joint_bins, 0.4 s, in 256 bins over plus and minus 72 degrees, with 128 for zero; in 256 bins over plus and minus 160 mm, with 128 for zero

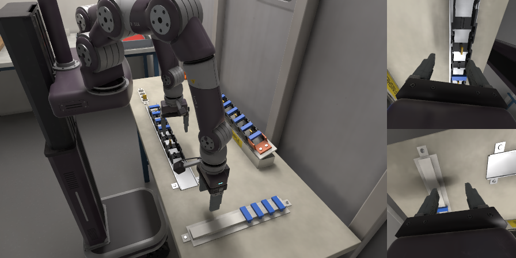R joints 58 48 22 92 -1 18 -56, 270 -523 76, -1 1 -100, 0 100 1, 64. L joints -59 73 -23 111 0 18 138, 278 -173 75, 0 -1 -100, -98 17 -1, 76. Torso joints 857. Base. Camera 50 -938 658, 30 75 -59, 93 -36 2

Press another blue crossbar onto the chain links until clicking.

119 154 112 91 128 155 137 173 155 118 136 147 128 111 73 205 128 128 128 128
